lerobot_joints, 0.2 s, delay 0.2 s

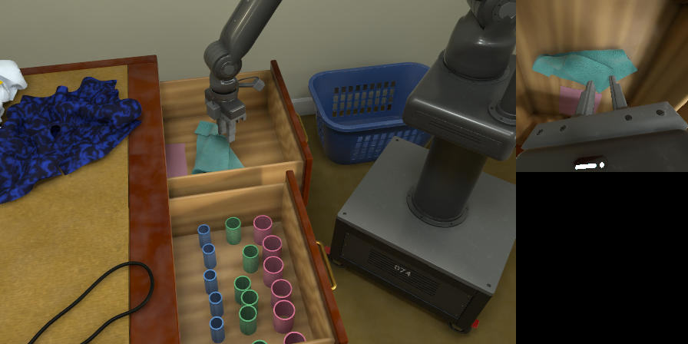R joints -34 57 15 88 -21 37 -15, 510 442 126, 1 1 -100, -96 29 0, 28. Camera -87 1171 977, 39 -57 -73, -83 -56 0
{"j1.pos": -33.8, "j2.pos": 57.0, "j3.pos": 14.6, "j4.pos": 88.3, "j5.pos": -20.6, "j6.pos": 36.7, "j7.pos": -14.6, "grip.pos": 25}

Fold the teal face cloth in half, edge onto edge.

{"j1.pos": -40.3, "j2.pos": 57.9, "j3.pos": 8.9, "j4.pos": 87.9, "j5.pos": -13.5, "j6.pos": 34.7, "j7.pos": 5.7, "grip.pos": 25}
